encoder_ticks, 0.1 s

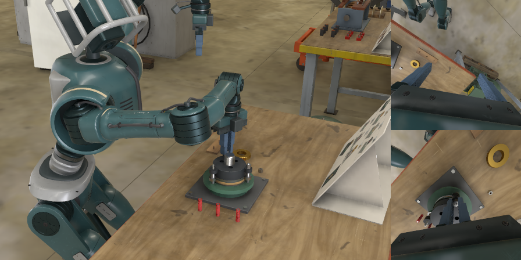R joints 104 27 -96 103 -78 88 -57, 423 -66 102, 0 0 -100, 75 67 0, 12. L joints -1 126 29 109 133 -99 33, 325 328 295, 0 0 -100, 0 100 0, 110. Torso joints 326. Base. Camera 371 -1418 822, -3 90 -44, 100 4 2
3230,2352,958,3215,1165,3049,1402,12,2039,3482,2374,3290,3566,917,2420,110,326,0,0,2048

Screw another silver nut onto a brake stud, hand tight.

3252,2348,933,3212,1182,3029,1721,0,2039,3482,2374,3288,3567,917,2419,110,325,0,0,2048
